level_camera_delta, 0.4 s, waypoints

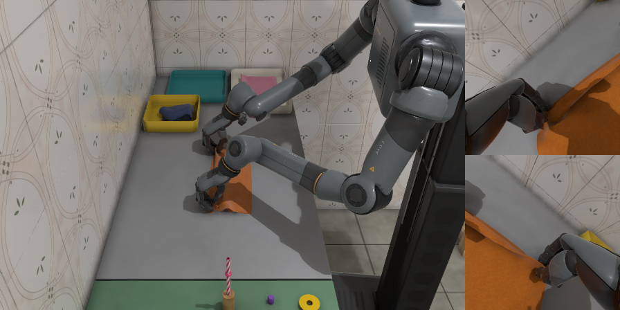R -55 897 1294, 8 100 0, -100 8 1, 0, tips 17 41 122, 24 57 125, 6 56 124, -13 51 121. L -59 898 1028, 8 100 0, 100 -8 -2, 0, tips 16 -43 121, 24 -55 124, 6 -54 123, -13 -50 121. Base. Camera 1734, 0 58 82, 100 0 0

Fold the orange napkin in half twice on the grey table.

R497503500500500500500t503525488i499483493m500493497r500500500 L496503500500500500500t503478489i499515494m500506497r500499500
